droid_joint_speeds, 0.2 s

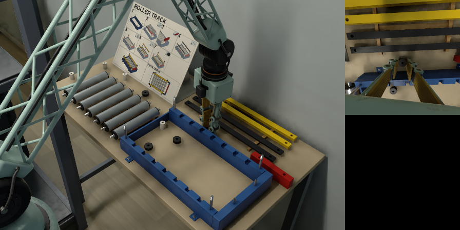R joints 1 41 107 0 32 9, 775 -19 28, 0 0 -100, -18 -98 0, 29. Torso joints 55. Camera -42 -694 990, 52 55 -65, 73 -68 0

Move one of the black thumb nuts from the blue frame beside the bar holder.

[0.00, 0.00, 0.00, 0.00, 0.00, 0.00, 0.76, 0.000]
